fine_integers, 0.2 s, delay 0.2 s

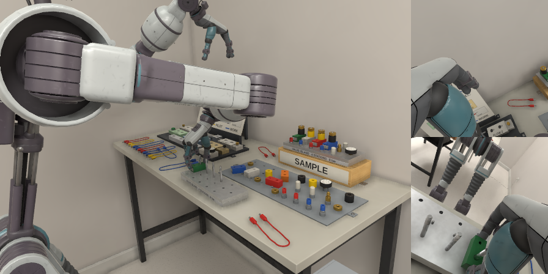R 554 93 911, 0 0 -100, -99 13 0, 33, tips 21 21 153, 22 94 154, 8 56 78. L 752 159 1326, 0 0 -100, -100 0 0, 119, tips 22 14 152, 30 -130 154, 6 -130 154. Camera -125 -869 1372, 58 76 -29, 78 -62 -7
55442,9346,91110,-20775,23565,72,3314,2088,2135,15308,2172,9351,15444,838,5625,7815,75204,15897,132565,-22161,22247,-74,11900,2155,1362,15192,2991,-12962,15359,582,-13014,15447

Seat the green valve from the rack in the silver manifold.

55442,9347,90910,-20775,23556,70,1780,2388,4336,14908,2466,7153,15039,841,5627,7805,75211,15912,132544,-22162,22249,-72,11900,2155,1362,15192,2991,-12962,15359,582,-13014,15447
